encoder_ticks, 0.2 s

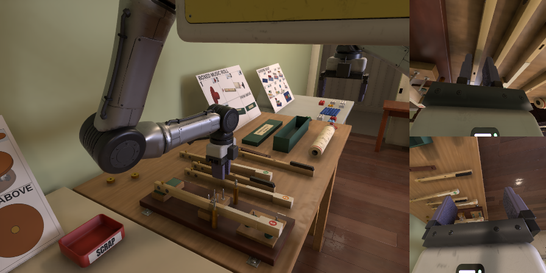R joints 48 3 -54 84 41 -110 57, 517 24 270, 0 0 -100, 0 -100 0, 94. L joints -18 20 -7 111 16 -90 105, 279 289 47, 0 0 -100, 100 2 0, 24. Torso joints 518. Camera -351 -65 455, 78 51 -37, 54 -84 -1
2589,2084,1439,3002,2512,802,2699,94,1844,2271,1965,3313,2232,1022,3237,24,518

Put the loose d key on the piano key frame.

2589,2084,1439,3002,2512,802,2699,94,1844,2271,1966,3308,2231,1026,3236,24,518
